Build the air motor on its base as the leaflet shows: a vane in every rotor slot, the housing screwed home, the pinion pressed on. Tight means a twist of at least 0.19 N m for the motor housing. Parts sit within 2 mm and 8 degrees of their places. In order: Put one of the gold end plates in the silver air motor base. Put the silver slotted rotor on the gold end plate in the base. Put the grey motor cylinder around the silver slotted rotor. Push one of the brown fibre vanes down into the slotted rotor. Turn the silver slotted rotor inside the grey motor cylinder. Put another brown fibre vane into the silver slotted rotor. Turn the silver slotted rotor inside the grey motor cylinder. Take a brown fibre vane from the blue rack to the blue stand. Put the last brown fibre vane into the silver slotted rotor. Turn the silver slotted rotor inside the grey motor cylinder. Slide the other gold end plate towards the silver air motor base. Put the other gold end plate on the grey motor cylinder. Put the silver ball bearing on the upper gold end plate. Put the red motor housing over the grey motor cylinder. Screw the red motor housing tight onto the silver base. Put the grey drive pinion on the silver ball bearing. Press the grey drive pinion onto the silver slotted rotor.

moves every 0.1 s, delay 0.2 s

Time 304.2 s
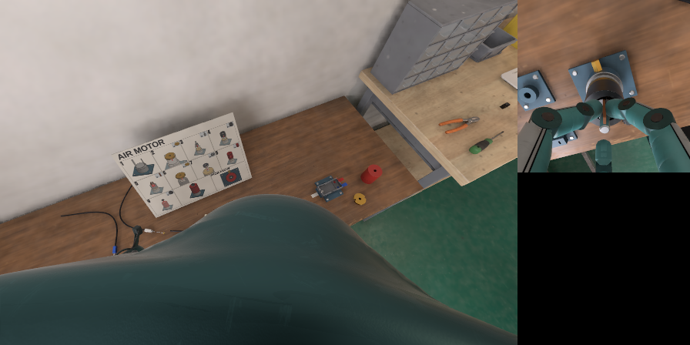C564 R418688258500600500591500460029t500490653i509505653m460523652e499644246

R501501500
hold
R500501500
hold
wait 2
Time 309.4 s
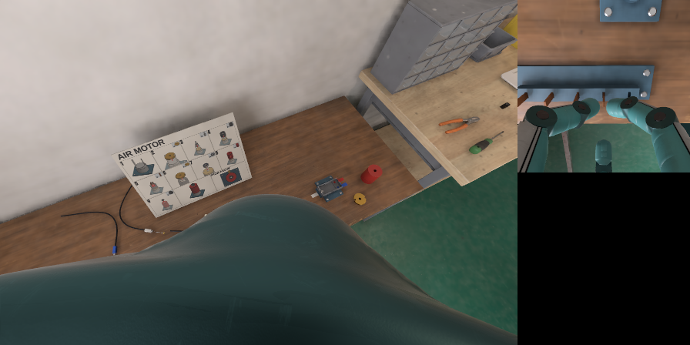C564 R393702218501600500600499491032t500486653i511506653m460523652e473637236

R500506500
R500506500
R500504500
hold
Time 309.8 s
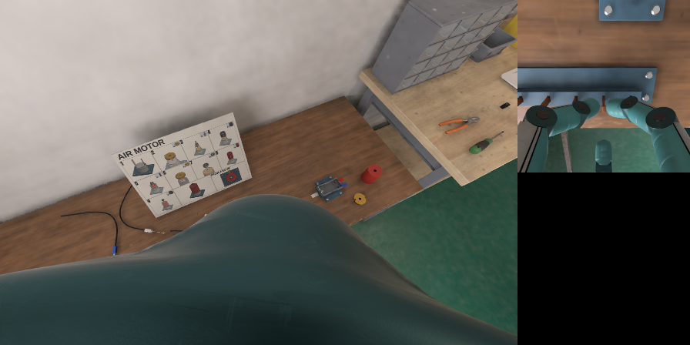C564 R393704218501600500600499491032t500486653i511506653m460523652e473637236

hold
hold
Rt500504500i498499500
hold
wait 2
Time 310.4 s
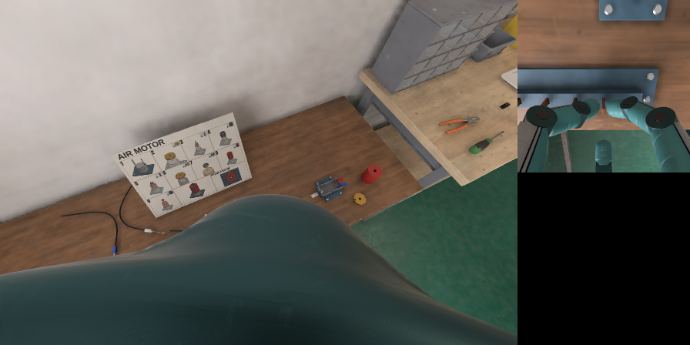C564 R393705218501600500600499491032t500487653i511506653m460523652e473637236

hold
hold
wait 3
R500497500
R500493500
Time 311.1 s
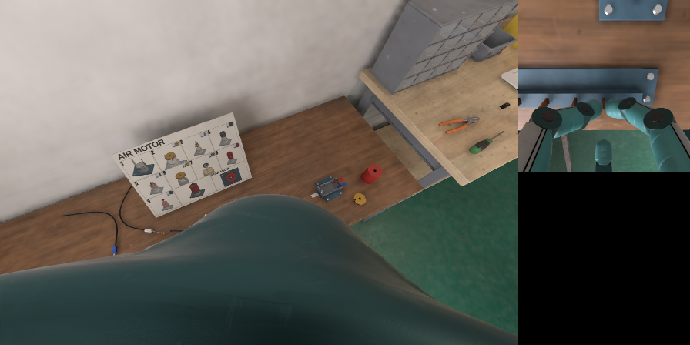C564 R393705218501600500600499491029t500490653i509505653m460523652e473637236

R500487500
R500482501
R500475501500501500500
R501471503500503500500
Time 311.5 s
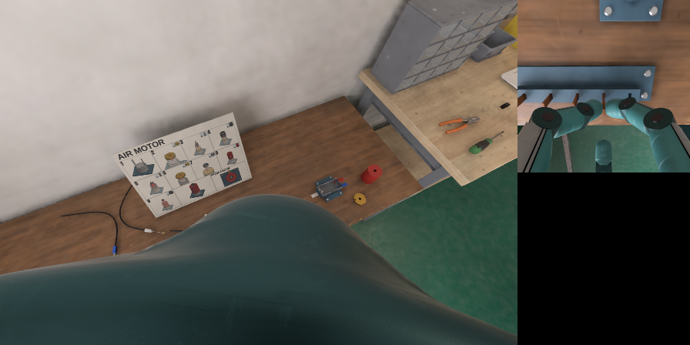C564 R393701218500600500600500491029t500490653i509505653m460523652e473637236

R505472510500509500500
R509475518500515500500
R511478522500519499500
R512478523501520499500
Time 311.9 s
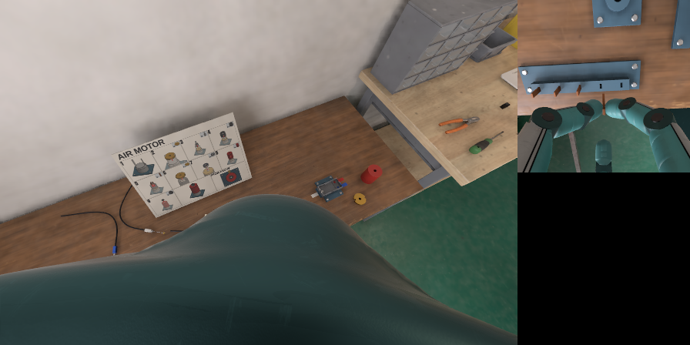C564 R394690221500600499598500483029t500490653i509505653m460523652e475638237

R513480523501519499500
R513481522500519500500
R513485522500519500500
R513488522501520499500
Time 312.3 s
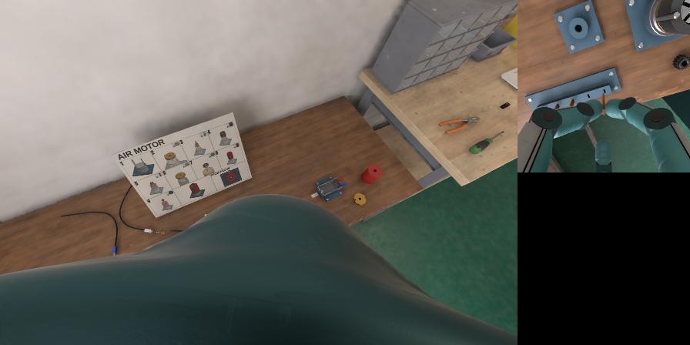C564 R399682230500600500590500457029t500490653i509505653m460523652e477639238

R513491522501520499500
R511492523500519499500
R510494523500519500500
R510494523500519500500
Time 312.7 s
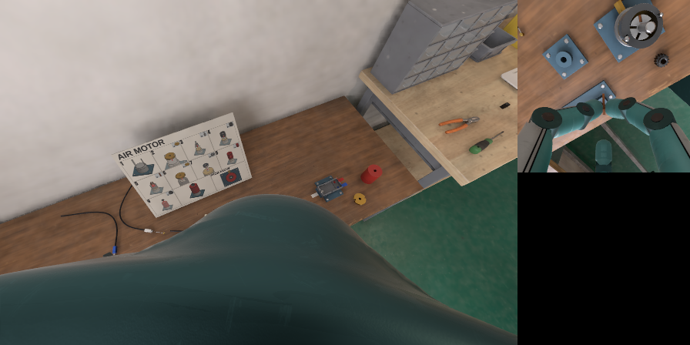C564 R405677240500600500574500433029t500490653i509505653m460523652e479640240

R511494523501519499500
R512494522501519499500
R514495519500519500500
R518498517500520500500
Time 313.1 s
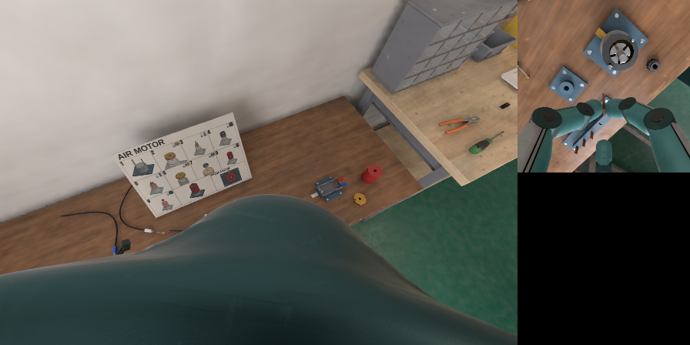C564 R409674249500600500554500416029t500490653i509505653m460523652e480640242

R521501514500520499500
R523503512501519499500
R522504509501519500500
R519506507500519500500
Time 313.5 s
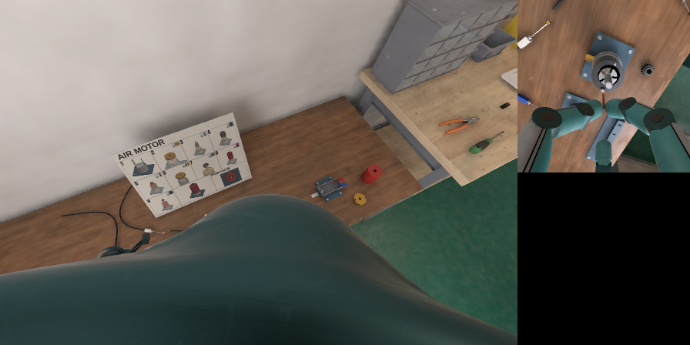C564 R417674256500600499528499404029t500490653i509505653m460523652e482641244

R510510504500517499500
R502514501500514499500
R497514499500511499500
R496512499500509500500
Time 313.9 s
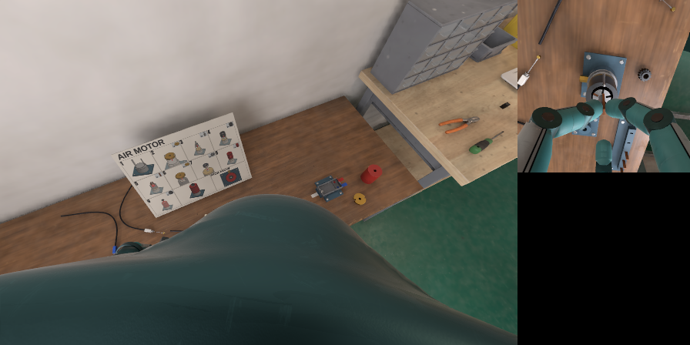C564 R422677258500600500503500400029t500490653i509505653m460523652e485642244

R497508499500507500500
R499505499500504500500
hold
hold
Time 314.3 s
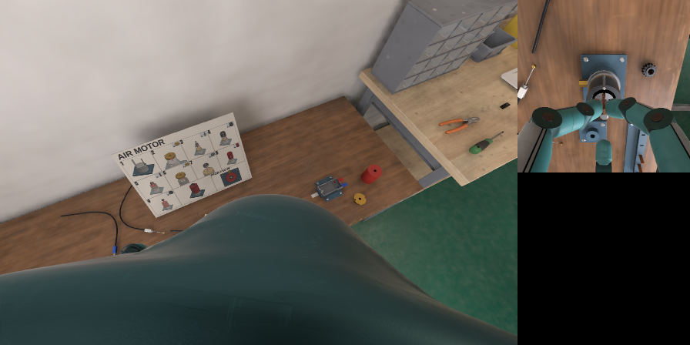C564 R422681258500600500491500400029t500490653i509505653m460523652e484641244

hold
R499501499
R497503499
R497504499
R498505499
R499505498
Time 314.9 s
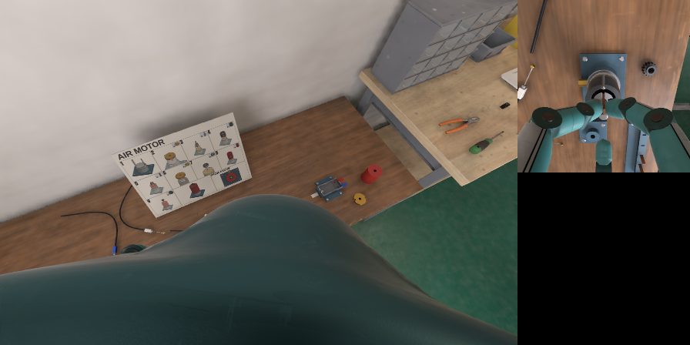C564 R421682257500600500490500400029t500490653i509505653m460523652e483641244

R500504499
hold
R500501500
hold
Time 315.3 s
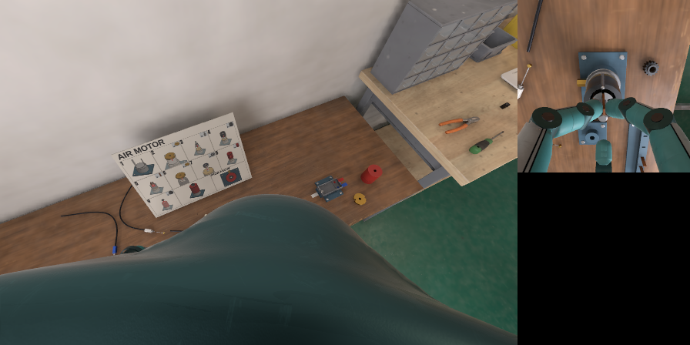C564 R420684257500600500490500400029t500490653i509505653m460523652e483641244

hold
hold
R500501500
hold
hold
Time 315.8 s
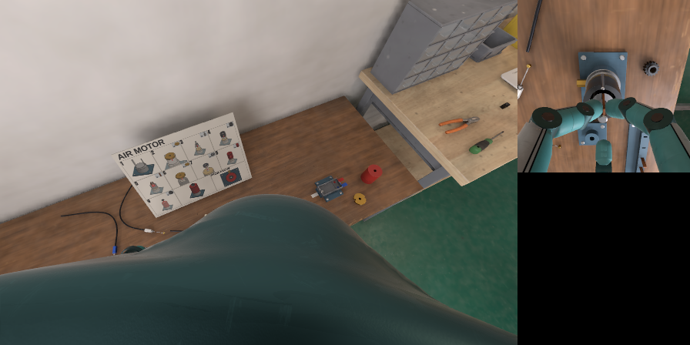C564 R420684257500600500490500400029t500490653i509505653m460523652e483641244

hold
R500501501
R500502501
hold
R500501500
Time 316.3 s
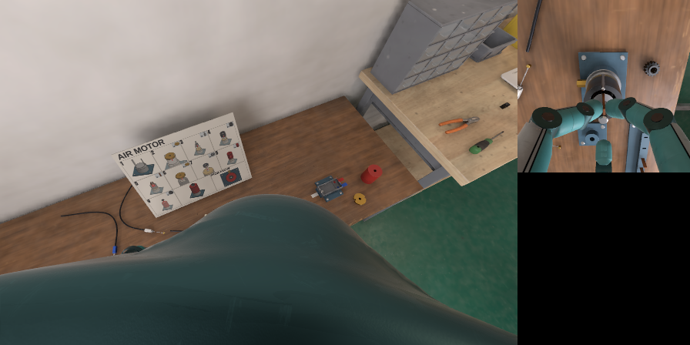C564 R420685257500600500490500400029t500490653i509505653m460523652e483641244

R500501500
R500501500
R500501500
R499501501
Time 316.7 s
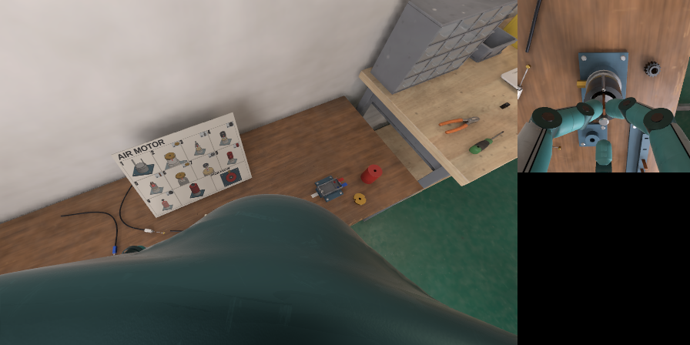C564 R420685257500600500490500400029t500490653i509505653m460523652e483641244

hold
R500500500
hold
hold
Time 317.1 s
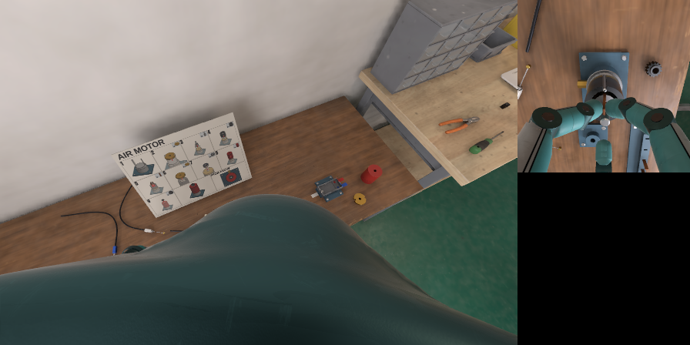C564 R420686257500600500490500400029t500490653i509505653m460523652e483641244

R500500500
R500501500
R500502500
R501504500
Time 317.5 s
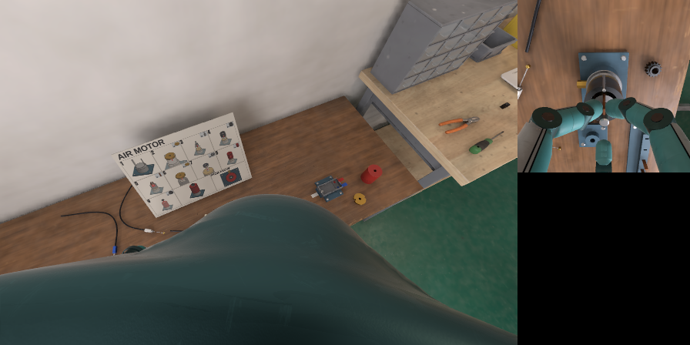C564 R420686257500600500490500400029t500490653i509505653m460523652e483641244

R501505499
R501505499
R500503500
R500502501
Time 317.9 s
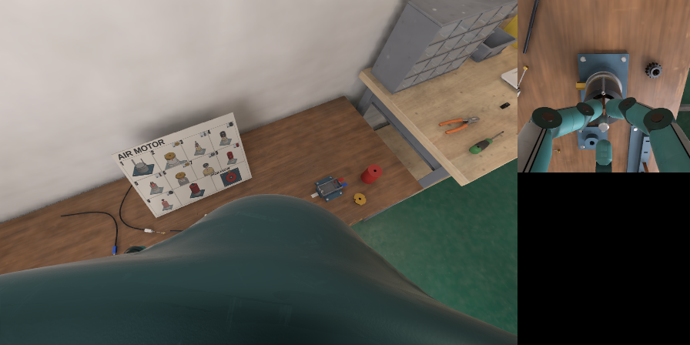C564 R420687257500600500490500400029t500490653i509505653m460523652e483641244

R500501501500497500500
R500501500500494500500
R500500500500491500500
R499499501500489500500
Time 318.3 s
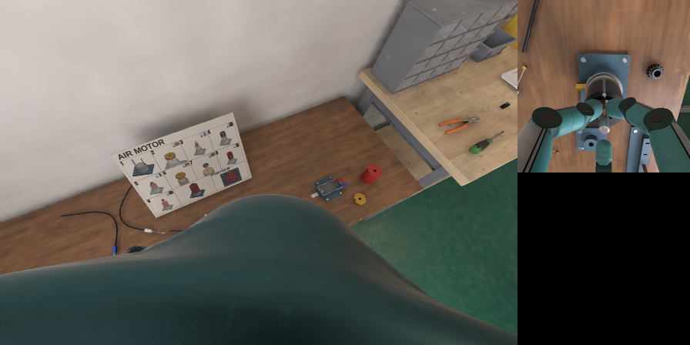C564 R420688257500600500493500400029t500490653i509505653m460523652e484641244

R499500501500488500500
R500500501500488500500i499499499
R500500500500490500500
R500500500500492501500i498499498
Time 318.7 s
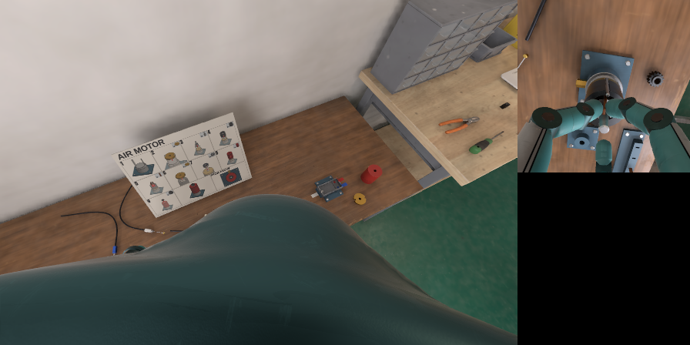C564 R420688258500600500508500400029t500490653i509505653m460523652e486642244

hold
Ri498499498
R499500500500500500500
Ri498499499
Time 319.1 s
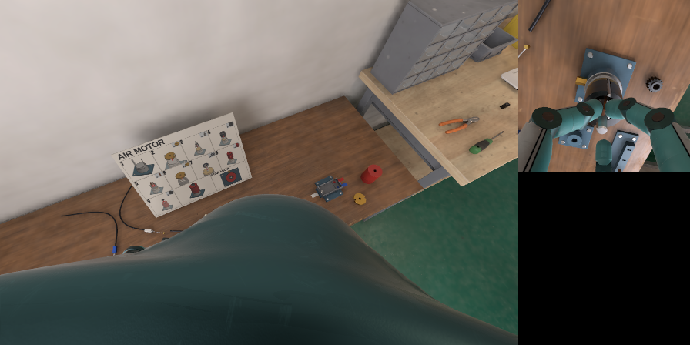C564 R420688257500600500518500402028t500490653i509505652m460523652e488642244

Rt500501499i499499501
Rt500495498i505503500
hold
Rt500495498
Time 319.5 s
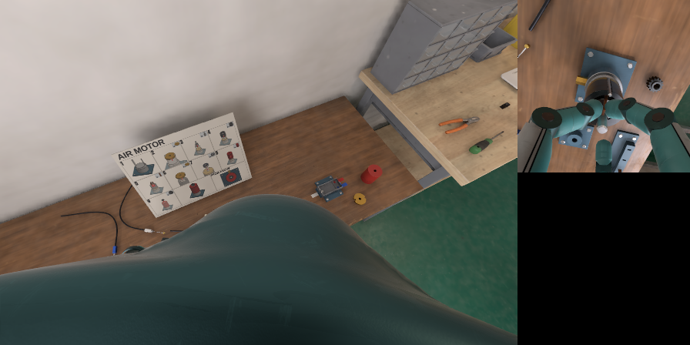C564 R420688257500600500518500402029t500490652i509505652m460523652e488642244

Rt500495501i505503499
Rt500497502i503502500
Ri502501501
hold
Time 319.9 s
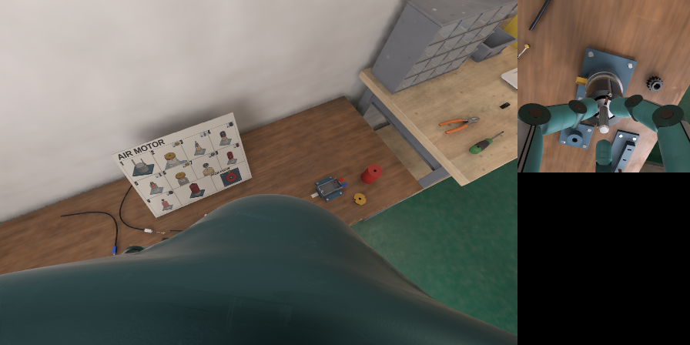C564 R420688257500600500518500402037t500483651i514508651m460523652e488642244

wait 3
R500498500500504500500
R499496500500509500500
R498496499500513500500
R497497498500515500500
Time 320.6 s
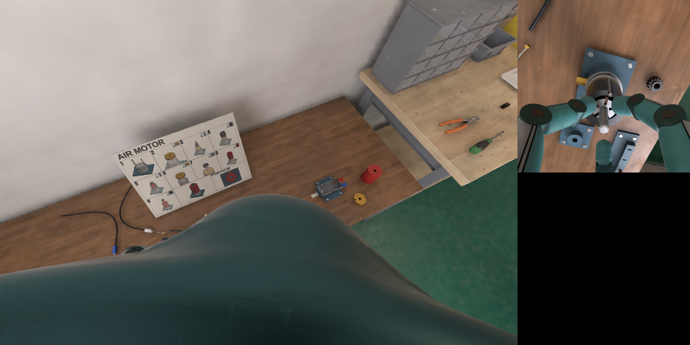C564 R420688257500600500516500401039t500482652i516509652m460523652e488642244

R498498498500516500500
R498499499500515500500
R499500500500509499500
R500500500
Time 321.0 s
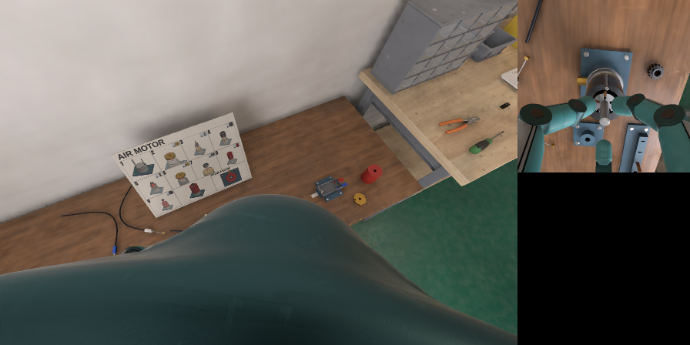C564 R419687257499600500496500400039t500482652i516509652m460523652e483641244

hold
R500499500500500500500
Rm508496500
R500500500m504497502
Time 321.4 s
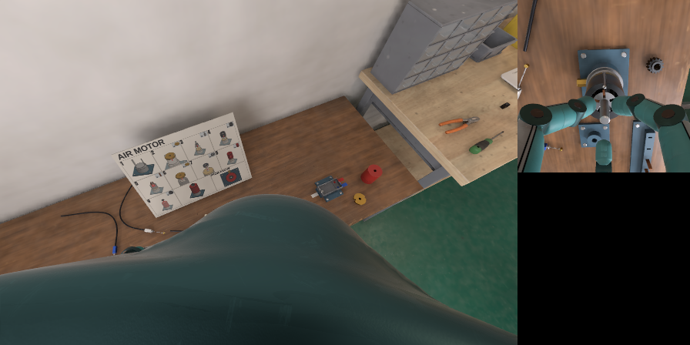C564 R419687257500600500488500401039t500482652i516509652m460523652e481641244

Rm504497502
Rm504497502
Rm505497501
Rm506497501
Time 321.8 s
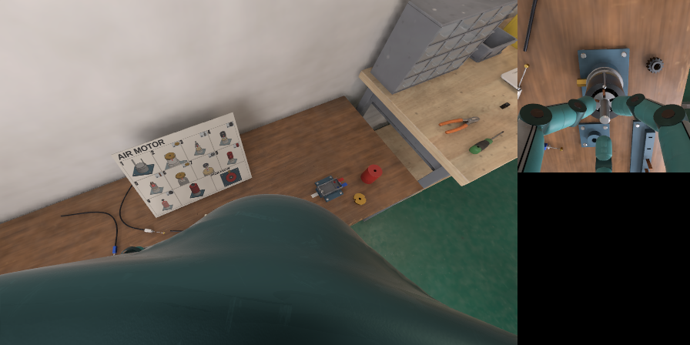C564 R419687257500600500488500401035t500482652i516509652m464521654e481641244

Rm506496500
Rm507496500
Rm507496499
Rm507496499
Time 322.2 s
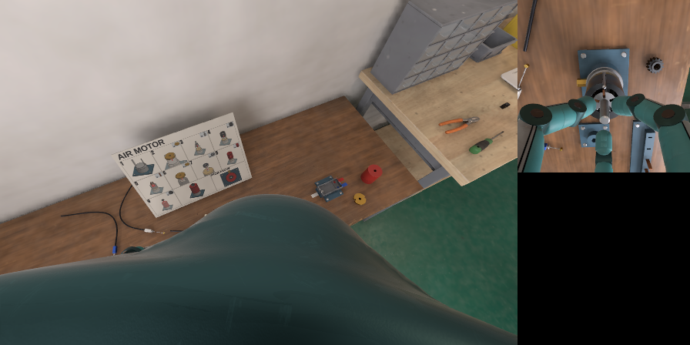C564 R419687257500600500488500401030t500482652i516509652m471517655e481641244

Rm508496499
Rm507496499
Rm507496498
Rt500507500i495497500m507496498
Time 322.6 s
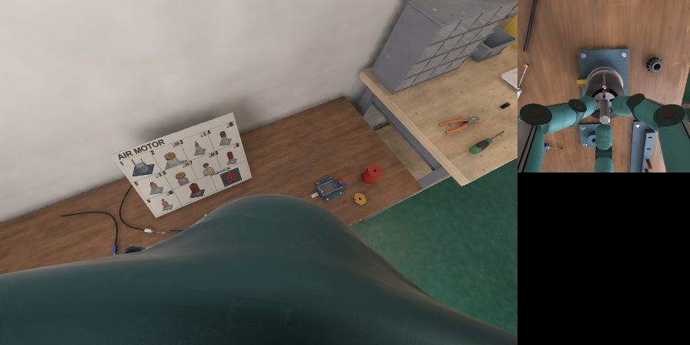C564 R419687257500600500488500401023t500482652i516509652m480512654e481641244

Rm505497500
Rt500506500m505497500
Rt500503500i496498500m505497500
Ri496498500
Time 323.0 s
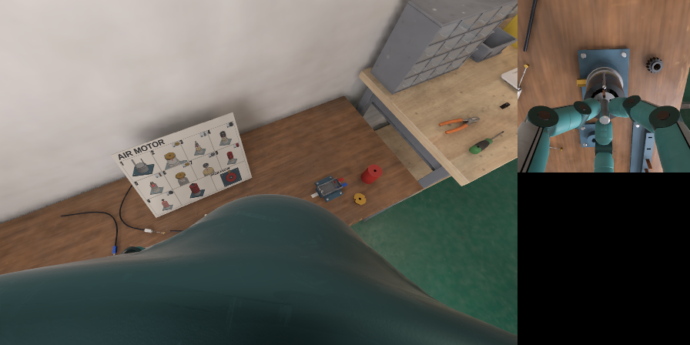C564 R419687257500600500488500401011t500488653i512507652m487508653e481641244

Rt500503499i495497500
Rt500504499m503498499
R500500500t500505498i494496498m504498498
Rt500506498i492496497m505497498
Rt500506497i492495495m506496497
Rt500506496i493496496m507496496
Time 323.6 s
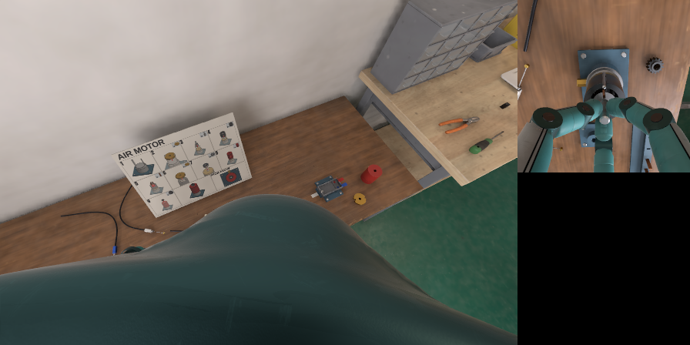C564 R419687257500600500488500401006t500490653i510506654m490506653e481641244

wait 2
R500500500500496500500
R500499500500492500500
R500499500500488500500t500500501i498499498m501499499
R500500500500485501500
R500500500500482501500m503498499
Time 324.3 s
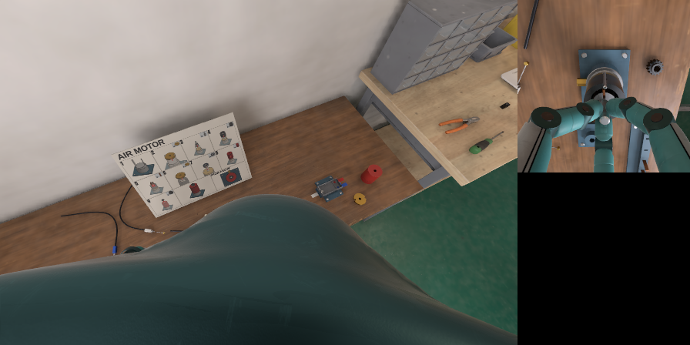C564 R419687257500600500493500400006t500490652i510506654m490506653e482641244

R501500499500481500500t500502499i496498497m504498498
R500500500500483500500t500503498i494497496m505497498
R500500500500487500500t500504497i493496496m506497498
R499500500500493500500
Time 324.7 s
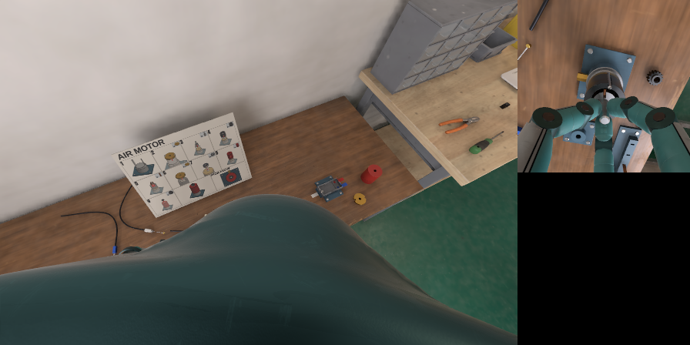C564 R419687257500600500517500401007t500489654i511506653m490506653e486642244

R500500500500497500500
hold
hold
R500500500500497500500
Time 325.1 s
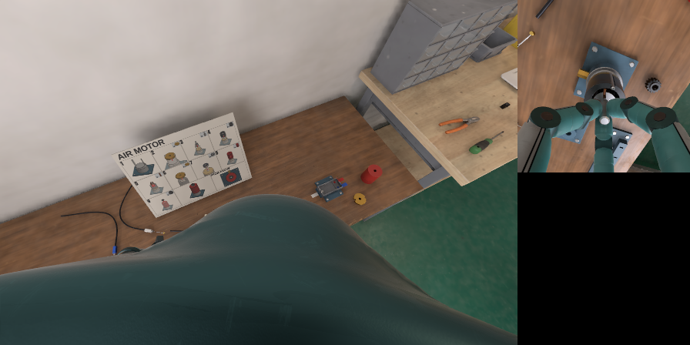C564 R419687257500600500529500404006t500489652i511506653m491505653e488642244

R500500500500492500500
R500500500500487500500
R500499500500484500500
R500499500500482500500
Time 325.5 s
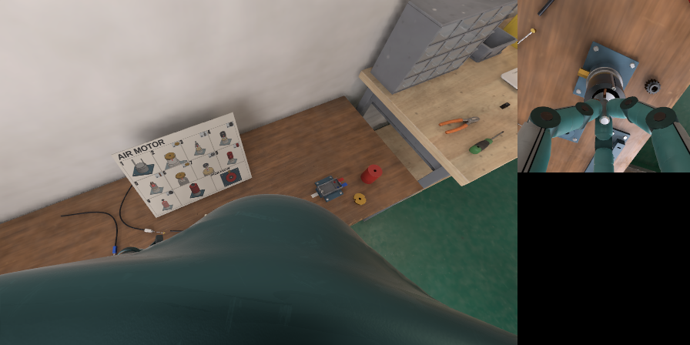C564 R419687257500600500534500406006t500489652i511506653m491505653e489643244

R500500500500481501500
R500500500500481501500
R500500500500481500500
R500500500500481500500
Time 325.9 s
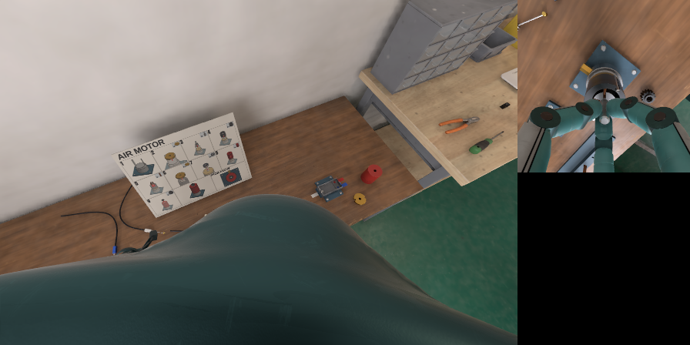C564 R419687257500600500556500417006t500489652i511506653m491505653e493643245

R500500500500481500500
R500500500500480500500
R500500500500481501500
R500500500500483501500
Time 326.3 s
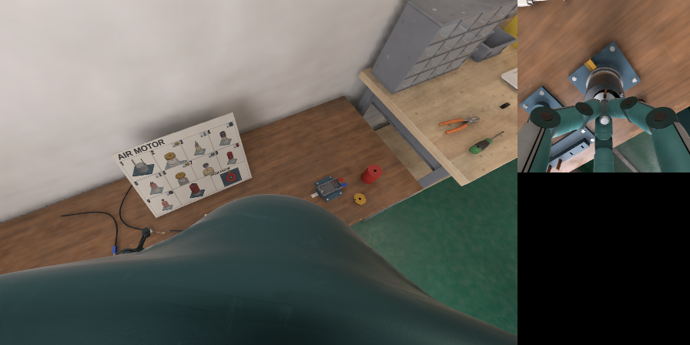C564 R418687257501600500576500435006t500489652i511506653m491505653e496644245

R500500500500485500500
R500500500500488500500
R500499500499491500500
hold
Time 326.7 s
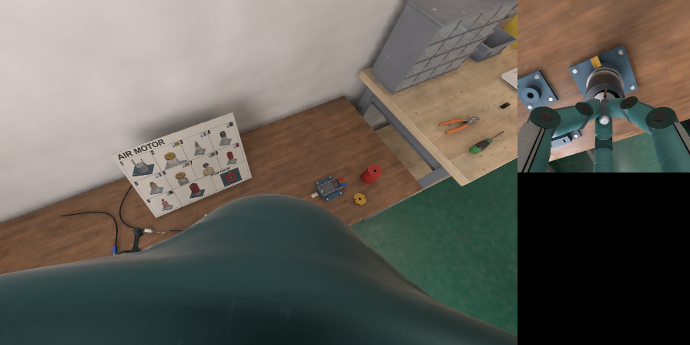C564 R418687256500600500590500456006t500489652i511506653m491505653e498644246

R500500500500498500500
hold
hold
Rt500495500i502501500m495503500
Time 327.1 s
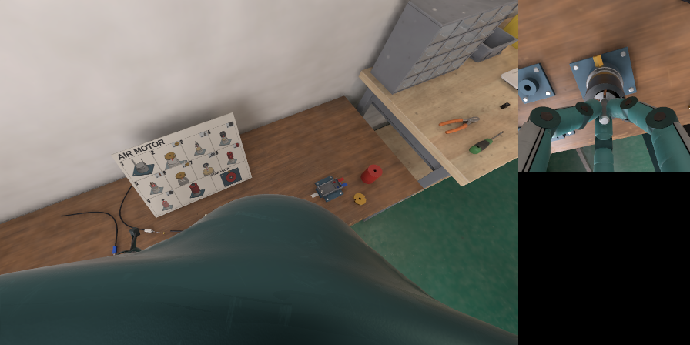C564 R419687256500600500593500464006t500489652i511506653m491505653e499644246

Rt500493500i504502500
Rt500494499i505503500
Rt500498500i503502500m495503500
Rt500501500i501500500m495503499
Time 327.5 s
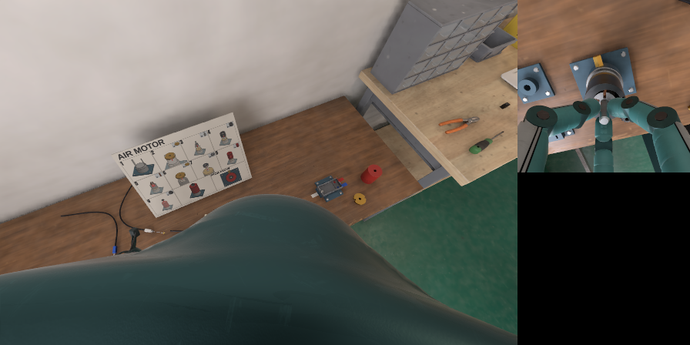C564 R419687256500600500593500464012t500485652i512507653m488507653e499644246

Ri499499500m495503499
Rm495503499
Rm495503499
Rm494503500
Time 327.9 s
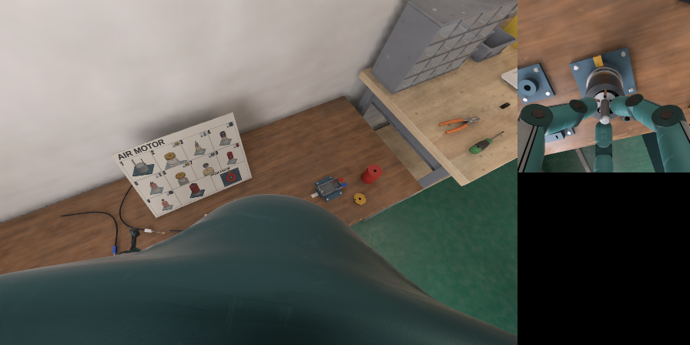C564 R419687256500600500593500464019t500484652i515508653m483510652e499644246

Rm493504501
Rm493504501
Rm493504501
R500499500m493504500
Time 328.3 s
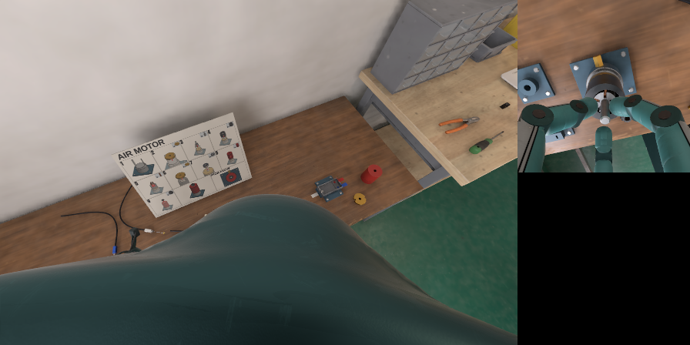C564 R419687256500600500593500464024t500484652i514508653m475514652e499644246

R500495500m493504500
R499490500m493504500
R499483500m493504500
R498479498m494503500
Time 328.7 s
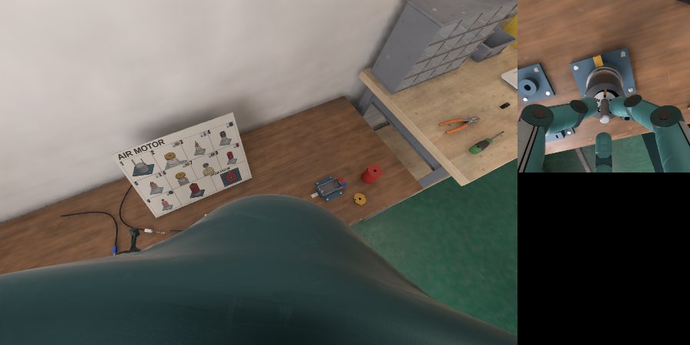C564 R419686256500600500593500464030t500484652i514508653m468519653e499644246

R491481489500498500500
R483487479500496500500
R477495471500494499500
R475501468500494499500
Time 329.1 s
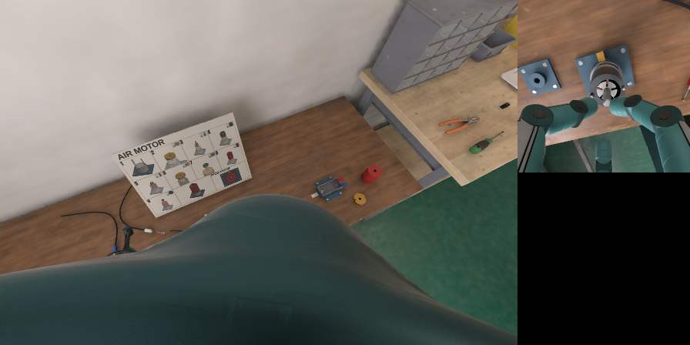C564 R417679255500600500594500465035t500484652i514508653m461523653e496644246

R475503467500494500500
R476503468499494501500
R476505468499493501500
R475508469499493500500
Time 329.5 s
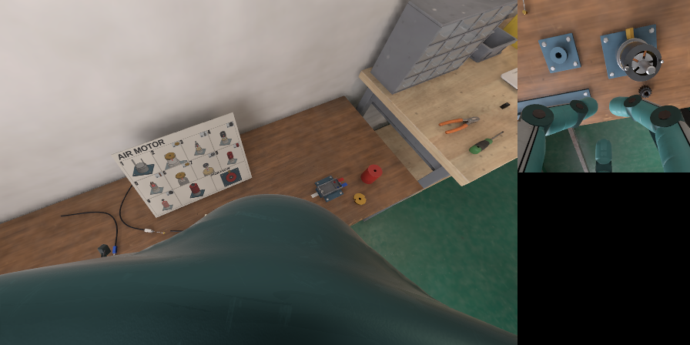C564 R408678243501600501596499473035t500484652i514508653m460523653e486642244

R476513470500494500500
R478517470500495500500
R479520471500495501500
R480520473499495501500
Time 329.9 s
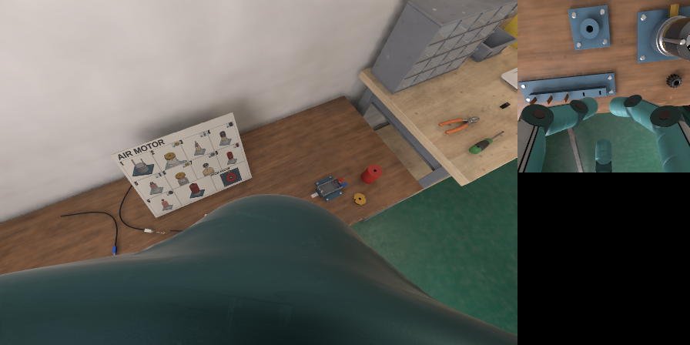C564 R397681230501600500598499482035t500484652i514508653m460523653e477639240

R481522476499495501500
R484524478499496501500
R489524487500498501500
R495522494
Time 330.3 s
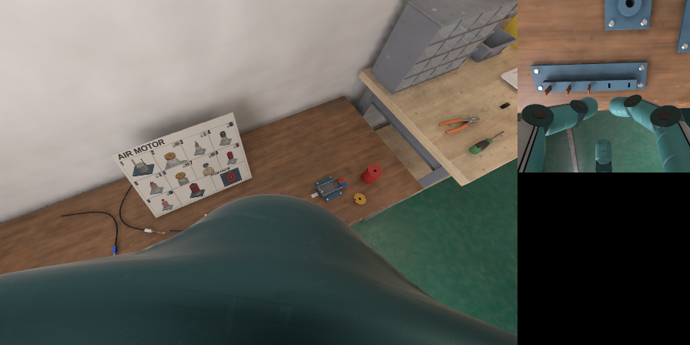C564 R389690218501600500599499489035t500484652i514508653m460523653e469636235

R498517500
R499511501
R500508501
R500508500
